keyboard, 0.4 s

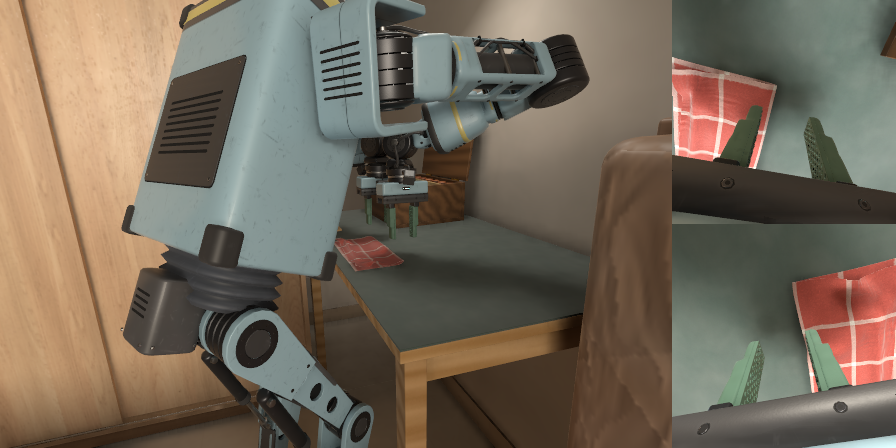R 146 234 812, -1 99 -10, -97 -3 -24, 42. L 105 236 971, -3 100 0, 97 3 23, 42. Base. Camera 1073, -1 24 97, 100 6 0

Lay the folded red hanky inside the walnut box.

R> a29 f17 s19 L> a23 f17 s18
